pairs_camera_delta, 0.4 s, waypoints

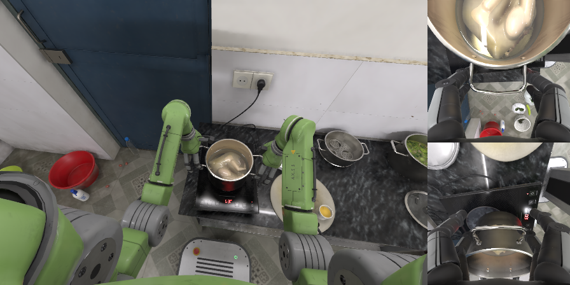R 183 98 704, -21 52 83, -18 82 -55, 111, tips 19 -64 147, 18 63 147, -18 43 149, -18 -44 149. L -60 60 731, 20 58 79, -19 82 -55, 77, tips 19 46 148, 18 -47 149, -18 -63 147, -18 63 147. Base. Camera 1593, 0 -56 -83

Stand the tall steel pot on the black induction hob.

R: position x=+3 y=-1 z=-2 rotation rx=-0.2 ry=-0.5 rz=-0.1 grip=+1 thumb thumb_x=+0 thumb_y=+0 thumb_z=+0 index index_x=+0 index_y=+0 index_z=+0 middle middle_x=+0 middle_y=-17 middle_z=-1 ring ring_x=+0 ring_y=+18 ring_z=-1 | L: position x=+2 y=-1 z=-2 rotation rx=+0.0 ry=+0.1 rz=+0.0 grip=-16 thumb thumb_x=+0 thumb_y=-7 thumb_z=+0 index index_x=+0 index_y=+10 index_z=+0 middle middle_x=+0 middle_y=+0 middle_z=+0 ring ring_x=+0 ring_y=+0 ring_z=+0
